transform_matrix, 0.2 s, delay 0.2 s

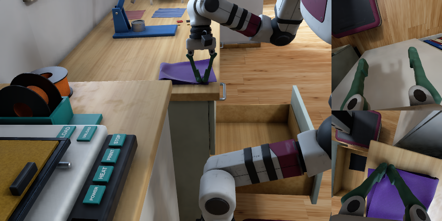R 333 -263 779, -1 34 -94, 100 0 -1, 1. L 284 212 569, 0 0 -100, 0 100 0, 100. Camera 275 648 1239, 17 -83 -53, -99 -14 -9
right matrix: 0.003 1.000 -0.010 0.333 0.941 0.001 0.339 -0.263 0.339 -0.011 -0.941 0.779; gripper: 0.001
left matrix: -1.000 0.000 0.000 0.284 0.000 1.000 0.000 0.212 0.000 0.000 -1.000 0.569; gripper: 0.100

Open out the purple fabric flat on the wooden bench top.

right matrix: 0.006 1.000 0.005 0.338 0.939 -0.008 0.344 -0.264 0.344 0.002 -0.939 0.781; gripper: 0.000
